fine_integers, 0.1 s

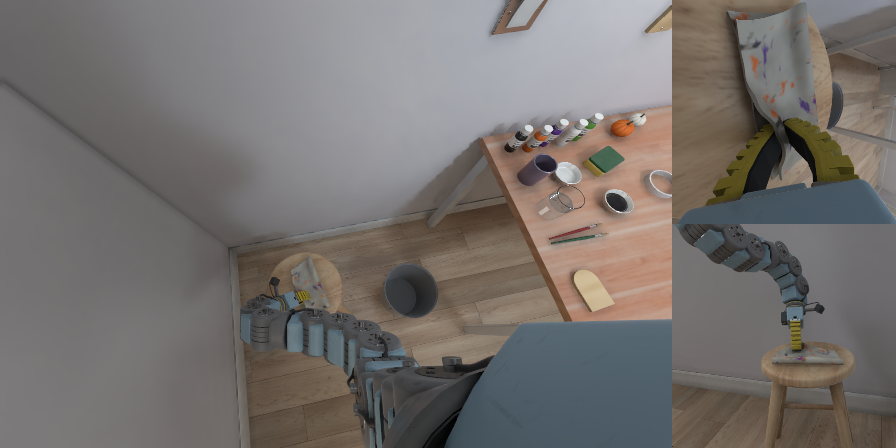R 393 -90 468, -35 -52 -78, -44 -65 62, 1. Base. Camera 246 -49 1481, 17 -32 -93, -89 -46 0
39252,-9042,46839,23816,-7250,-2513,75,0,0,0

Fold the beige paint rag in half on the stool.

39513,-8792,47004,23532,-7089,-2594,131,-4,-3,1
